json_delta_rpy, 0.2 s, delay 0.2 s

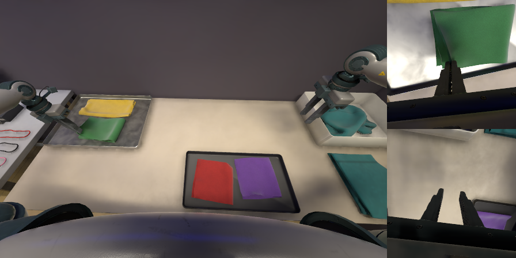R 538 -492 182, 0 -1 -100, -100 1 0, 39. L 504 607 71, 0 -17 -99, -1 -99 17, 3. Base. Camera 126 3 662, 57 2 -82, 3 -100 0

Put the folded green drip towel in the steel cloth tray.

{"left": {"position": {"x": 0.9, "y": 5.4, "z": -5.6}, "rotation": {"roll": -3.1, "pitch": 0.5, "yaw": 0.0}}}
